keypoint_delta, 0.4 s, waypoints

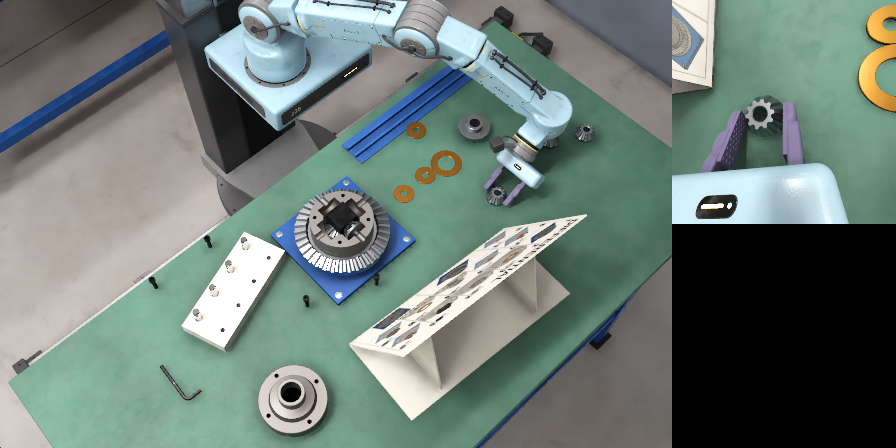R 284 1439 902, -60 60 -53, -66 0 75, 45. Base. Camera 1453, -3 87 49, 100 4 0

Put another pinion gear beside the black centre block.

R500488500493499507505499493
